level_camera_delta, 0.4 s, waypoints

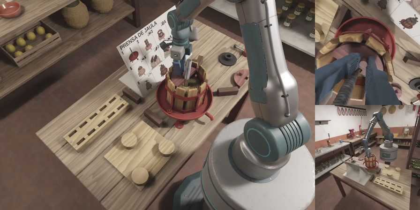R 99 804 725, 8 99 -11, 39 7 92, 17. Base. Camera 1029, 0 83 55, 100 1 0

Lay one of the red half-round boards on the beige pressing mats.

R500520501500499500483
